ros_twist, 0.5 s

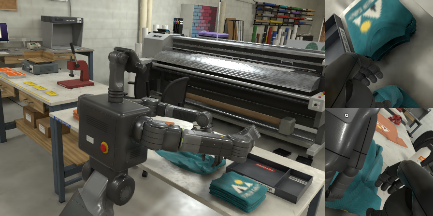R 558 -231 79, 0 21 -98, 15 97 21, 42, tips 15 18 124, 21 75 125, 4 76 125, -12 75 122, -27 78 109. L 431 -230 78, 0 22 -98, -4 98 22, 42, tips 15 -18 124, 21 -75 125, 4 -75 125, -13 -76 121, -27 -78 109. Base. Camera -719 -904 778, 71 63 -31, 67 -74 6

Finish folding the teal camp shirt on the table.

right_twist: {linear: {x: 0.017, y: -0.005, z: 0.097}, angular: {x: -0.21, y: 0.04, z: -0.25}}
right_gripper: {position: 0.042}
right_thumb: {thumb_x: 0.000, thumb_y: 0.000, thumb_z: 0.000}
right_index: {index_x: 0.000, index_y: 0.000, index_z: 0.000}
right_middle: {middle_x: 0.000, middle_y: 0.000, middle_z: 0.000}
right_ring: {ring_x: 0.000, ring_y: 0.000, ring_z: 0.000}
right_little: {little_x: 0.000, little_y: 0.000, little_z: 0.000}
left_twist: {linear: {x: -0.004, y: 0.104, z: 0.097}, angular: {x: -0.22, y: -0.04, z: 0.29}}
left_gripper: {position: 0.043}
left_thumb: {thumb_x: 0.000, thumb_y: 0.000, thumb_z: 0.000}
left_index: {index_x: 0.000, index_y: 0.000, index_z: 0.000}
left_middle: {middle_x: 0.000, middle_y: 0.000, middle_z: 0.000}
left_ring: {ring_x: 0.000, ring_y: 0.000, ring_z: 0.000}
left_little: {little_x: 0.000, little_y: 0.000, little_z: 0.000}
cmd_vel: {linear: {x: 0.000, y: 0.000}, angular: {z: 0.000}}
